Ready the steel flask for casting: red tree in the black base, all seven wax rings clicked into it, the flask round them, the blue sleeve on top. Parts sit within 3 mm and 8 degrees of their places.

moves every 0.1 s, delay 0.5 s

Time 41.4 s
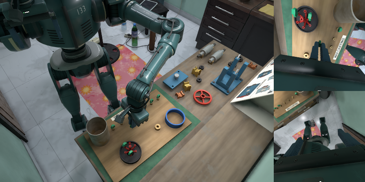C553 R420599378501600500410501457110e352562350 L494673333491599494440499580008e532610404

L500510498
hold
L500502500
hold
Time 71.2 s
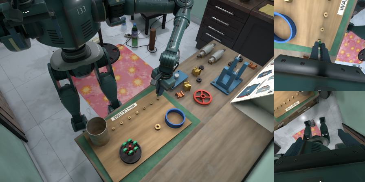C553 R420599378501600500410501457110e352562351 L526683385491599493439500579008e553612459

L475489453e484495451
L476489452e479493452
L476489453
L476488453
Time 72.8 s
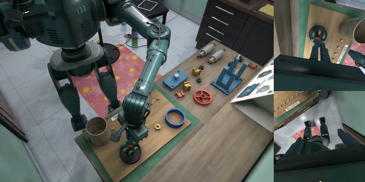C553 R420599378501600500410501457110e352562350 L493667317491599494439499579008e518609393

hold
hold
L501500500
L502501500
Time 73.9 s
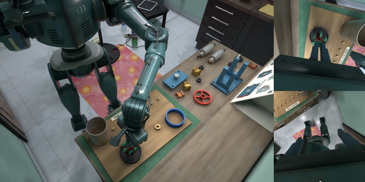C553 R420599378501600501410501457110e352562350 L493670316491599494439499579008e518610393

L500505500
L500503500
L500500500
L500498500
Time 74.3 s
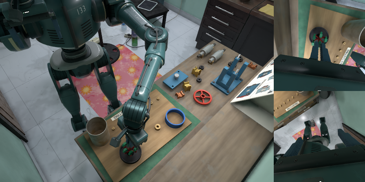C553 R420599378501600500410501457110e352562350 L493671316491599494439500579008e518610393

L500495500
hold
hold
hold
L500502500
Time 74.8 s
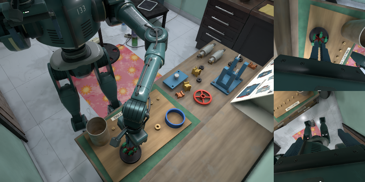C553 R420599378501600500410501457110e352562350 L493671316491599494439499579008e518610393

L500504500
hold
L500502500500500500504
hold
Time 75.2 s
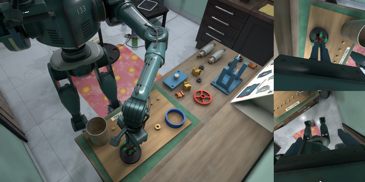C553 R420599378501600500410501457110e352562350 L493670316491599494439500579008e518610393

hold
hold
hold
hold
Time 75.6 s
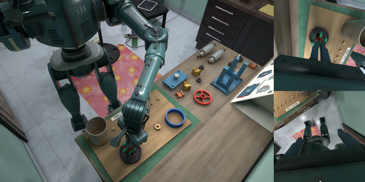C553 R420599378501600500410501457110e352562350 L493671316491599494439499579008e518610393

L500493500500500500540
L498488502500500499540
L488488507500500499540
L476492513501500498540
L462494519502500497540
L453495524503500497540e493490496
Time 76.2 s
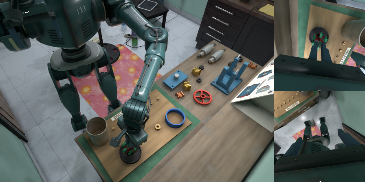C553 R420599378501600500410501457110e352562350 L493671316491599494439499579016e518610393

L450494526503500497540e488489492
L453494524503500497540e486491492
L461495520503500497535e485494492
L471497515e488496494
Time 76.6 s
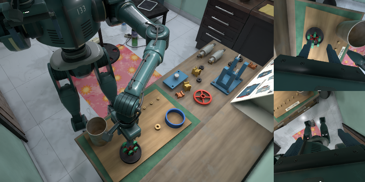C553 R420599378501600501410501457110e352562350 L484667321494600495439500579057e518607393

L482500509
L490504504501500500500
hold
L499502500
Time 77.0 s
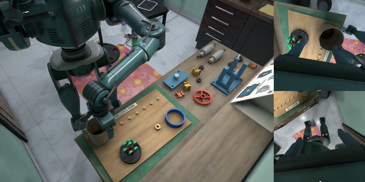C553 R420599378501600501410501457110e352562350 L464664331499600499439500579093e513603390

hold
hold
L500506500500500500486
L500513500
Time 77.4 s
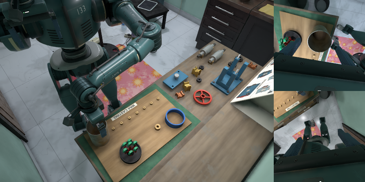C553 R420599378501600500410501457110e352562350 L459665334500600500439500579110e511603389

L500520500
L500522500
L500519500
L500512500
L500505500
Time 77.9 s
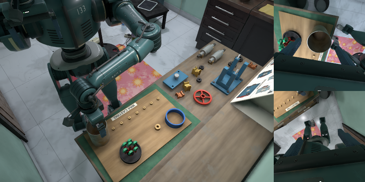C553 R420599378501600500410501457110e352562350 L459667334500600500439500579099e510605388

hold
hold
L500500500500500500481
hold
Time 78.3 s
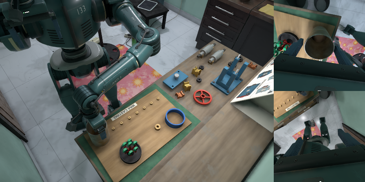C553 R420599378501600500410501457110e352562350 L459674334500600500439499579096e510608388

hold
L500500500
hold
hold
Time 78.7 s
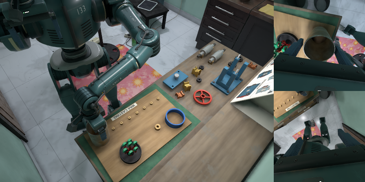C553 R420599378501600500410501457110e352562350 L459676334500600500439500579094e510609388

L500492500
L502484499
L510472494499501500500e504484502
L520463489499503500500e506479504
L528457484500504500500
L533458483500504500500
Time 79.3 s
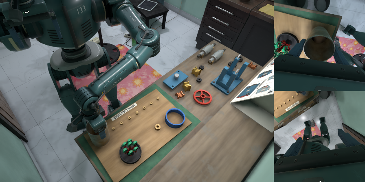C553 R420599378501600500410501457110e352562350 L459676334500600500439500579083e510609388

L535458482500504500500
L536461482499505500500
L536468482499505500500
L534477483500504499500
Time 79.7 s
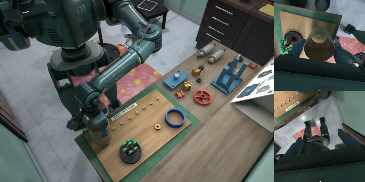C553 R420599378501600501410501457110e352562350 L464664331500600500441500581083e512602390

L529485485
L523490487499502500500
L516494492499502500500
L510496495
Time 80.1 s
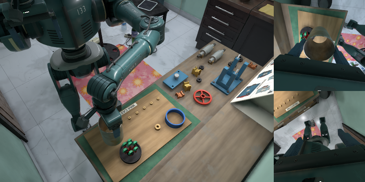C553 R420599378501600500410501457110e352562351 L477649324499600500446499584083e513597391

L504498498
hold
hold
hold
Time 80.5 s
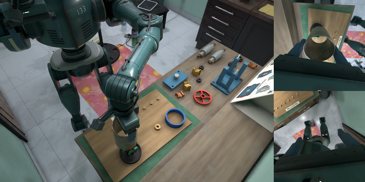C553 R420599378501600501410501457110e352562350 L491642317499600500450500587083e511596390

L500498500
L500499500e499495500
L499504501
L498512501
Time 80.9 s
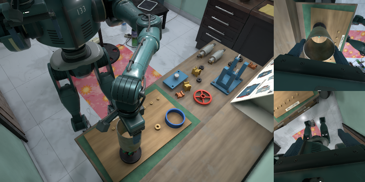C553 R420599378501600501410501457110e352562350 L493642316500600500451500587083e510596390

L499526501
L500537500
L500541501
L501537501
L500531501
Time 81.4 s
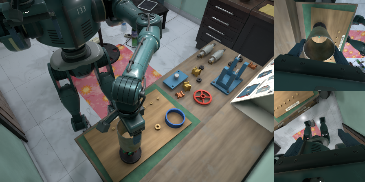C553 R420599378501600501410501457110e352562350 L492643316500600500451500587083e511596390

L500524500
L499515500
L500508500
L500502500
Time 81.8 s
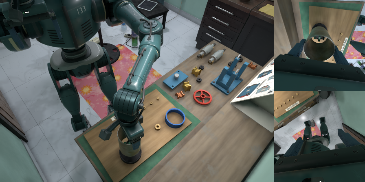C553 R420599378501600501410501457110e352562350 L492657316500600500451500587083e512602390

L500500501
hold
hold
hold
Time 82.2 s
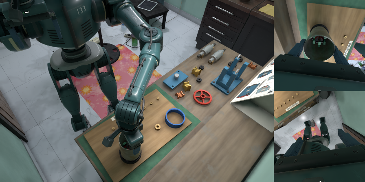C553 R420599378501600501410501457110e352562350 L493669316500600500450500587083e513609390

hold
hold
hold
hold
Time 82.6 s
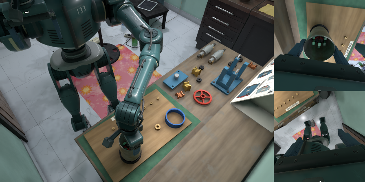C553 R420599378501600501410501457110e352562350 L493670317500600500451500587083e513609390

L499499500e499496499
L499500500
L499501500500498500500
L500503500500496500500
L500502500500495500500
L500502500500494500500
L499503500500494500500
L499503500500494500500
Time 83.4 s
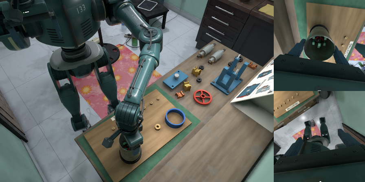C553 R420599378501600500410501457110e352561350 L492670317500600500450500586083e512609389

L500503501500496500500
L500502501500497500500
L500501500
hold
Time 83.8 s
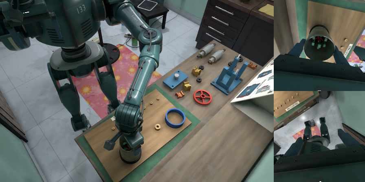C553 R420599378501600501410501457110e352561350 L492672316500600500443500582083e512610389

hold
L499501500500500500514
L500501500500500500511
hold
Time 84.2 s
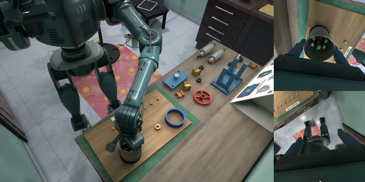C553 R420599378501600501410501457110e352561350 L492674316500600500439500579083e512611389

hold
hold
hold
hold
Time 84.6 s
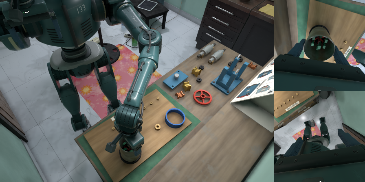C553 R420599378501600500410501457110e352561350 L492674316500600500439500579092e512611389

L500493501500500500516
L501485501
L503478502
L505477504
L510485508
L516496512e518493512
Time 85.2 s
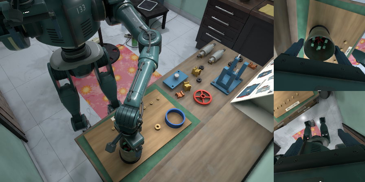C553 R420599378501600500410501457110e352561350 L492674316500600500439500579094e512611389

L526507519
L535513525
L540516530
L542517532
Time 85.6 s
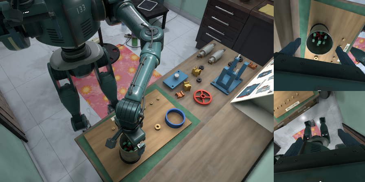C553 R420599378501600501410501457110e352561350 L494666317500600500439500579110e514607390

L542518531e531506533
L543518531e528504533
L542518530e524503533
L541518530
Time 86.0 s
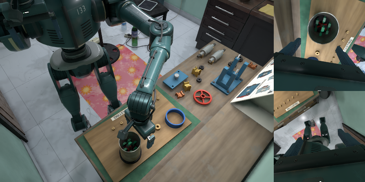C553 R420599378501600501410501457110e352562350 L506668327500600500439500579110e529607401

L540516530
L537516529
L530512524
L523510518
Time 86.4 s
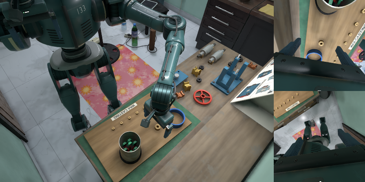C553 R420599378501600501410501457110e352562350 L521675338500600500439500579110e538609412

L514509511
L507508505
L502505502
hold
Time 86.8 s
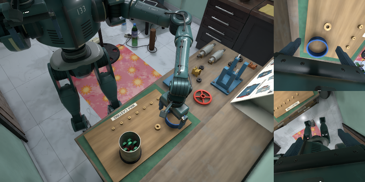C553 R420599378501600500410501457110e352562350 L538682351500600500439500579110e546612425

hold
L500500500
L500501500500500500494
L500504500
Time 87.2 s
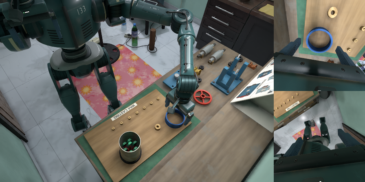C553 R420599378501600500410501457110e352562350 L545686356500600500439500579110e548614430

L499509500
L499514499
L500516499
L500513500
L500508500
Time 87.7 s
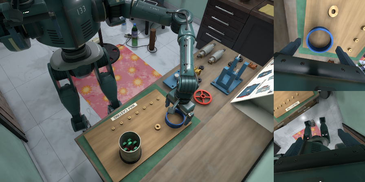C553 R420599378501600500410501457110e352562350 L545687357500600500439500579104e548614430

Le500498500
L500501500
hold
L500500500500500500481
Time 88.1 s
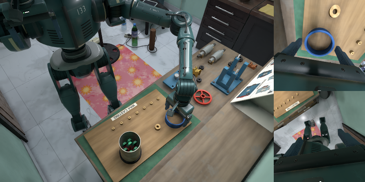C553 R420599378501600500410501457110e352562350 L545692357500600500439499579104e547617429

hold
hold
hold
hold
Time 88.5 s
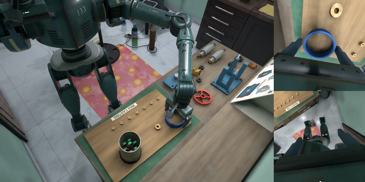C553 R420599378501600500410501457110e352563351 L545694356500600500439500579104e547616429

hold
hold
hold
L500493500
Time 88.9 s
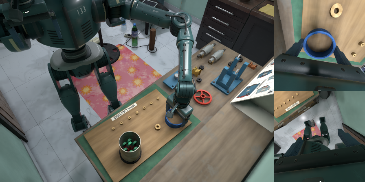C553 R420599378501600500410501457110e352563351 L545694356500600500439500579090e547616429

L498486499
L491479494500501500500
L483475487500502500500
L473471480500502500500
L467470475500503500500
L464470472500503500500e486486472
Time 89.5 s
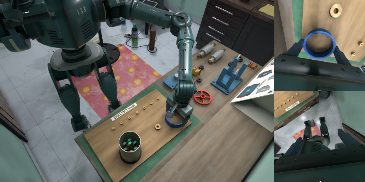C553 R420599378501600500410501457110e352563351 L545691356500600500439500579090e547615429

L463469471500503500500e482485469
L464469472500503500500e481485472
L464470472500503500500e478486471
L463471472500503500500
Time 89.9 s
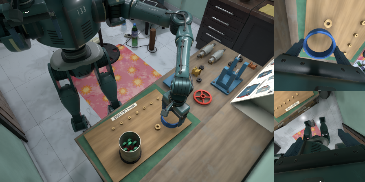C553 R420599378501600500410501457110e352563351 L534680349500600500441500581090e545611423

L462474472500503500500
L461481471499503500500
L461488471499503500500
L466494474
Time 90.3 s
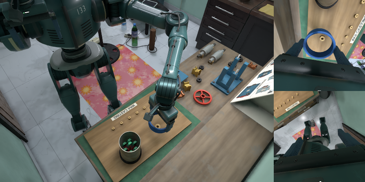C553 R420599378501600501410501457110e352562350 L519667337500600500445500583090e537605410

L472497478500502500500
L479500484
L484503488
L492506493e491500496
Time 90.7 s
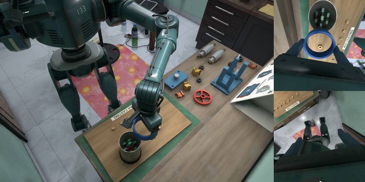C553 R420599378501600500410501457110e352562350 L505659326500600500448500585090e527602400

L498507498
L501504500
hold
hold
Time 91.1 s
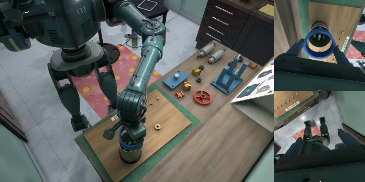C553 R420599378501600500410501457110e352562351 L493658317500600500450500587090e513603390

hold
L500502501
L500504502
L501506501500499500500
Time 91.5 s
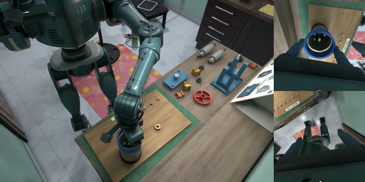C553 R420599378501600500410501457110e352562350 L493660316500600500450500587090e512603390

L500505500500497500500
L500505500500494500500
L500505501500493500500
L501506501500494500500
L500507500500495500500
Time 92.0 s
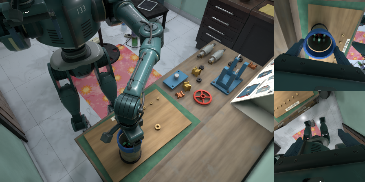C553 R420599378501600500410501457110e352562350 L493661317500600500450500586090e513604390

L500507500500496500500
L500505500500497500500
hold
hold
